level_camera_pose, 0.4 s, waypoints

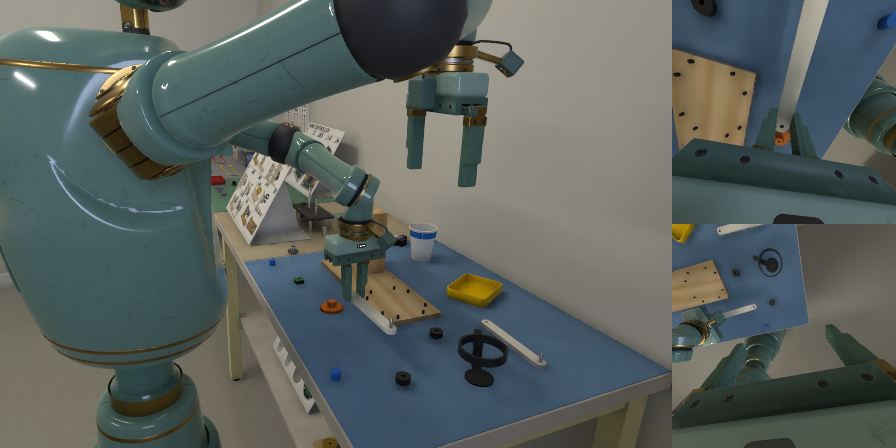R 138 117 624, 0 100 0, 39 0 -92, 110. L 43 412 857, 0 100 0, -90 0 -44, 19. Base. Camera 486, 1 30 95, 100 -2 0
R535529406500600500539500408110 L511603464500600500410500456019 B500500500

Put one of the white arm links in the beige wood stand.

L511597471520598508414521454010
